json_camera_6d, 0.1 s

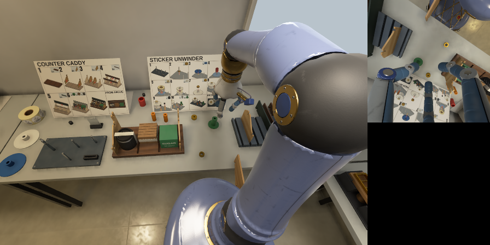R 150 -52 638, 3 59 80, -100 7 -1, 45, tips 0 -30 147, 26 15 146, -27 15 147. Base. Camera 743, 0 -60 -80
{"arm": {"position": [0.150, -0.052, 0.638], "rotation": [0.057, 0.802, -0.595, -0.998, 0.067, -0.007], "gripper": 0.045, "thumb": [0.000, -0.030, 0.147], "index": [0.026, 0.015, 0.146], "middle": [-0.027, 0.015, 0.147]}, "base": [0.000, 0.000, 0.000]}

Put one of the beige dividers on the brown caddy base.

{"arm": {"position": [0.195, -0.025, 0.638], "rotation": [0.057, 0.797, -0.602, -0.998, 0.067, -0.007], "gripper": 0.045, "thumb": [0.000, -0.030, 0.147], "index": [0.027, 0.015, 0.147], "middle": [-0.027, 0.015, 0.147]}, "base": [0.000, 0.000, 0.000]}
